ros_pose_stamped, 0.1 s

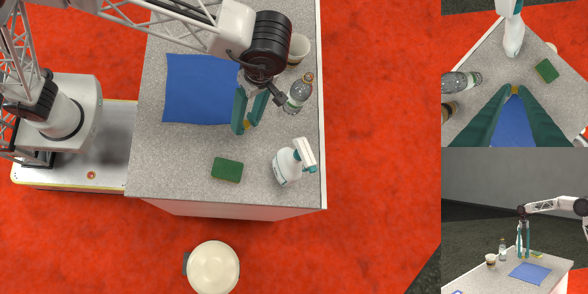R 849 -99 56, 0 0 -100, -81 -59 0, 29. Camera 778 -448 962, 0 28 -96, 100 6 1
pose: {position: {x: 0.8493, y: -0.0995, z: 0.0565}, orientation: {x: 0.890, y: -0.455, z: 0.001, w: 0.000}}
gripper: {position: 0.0293}

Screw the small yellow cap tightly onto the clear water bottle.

pose: {position: {x: 0.8493, y: -0.0994, z: 0.0788}, orientation: {x: 0.890, y: -0.455, z: 0.001, w: 0.001}}
gripper: {position: 0.0183}
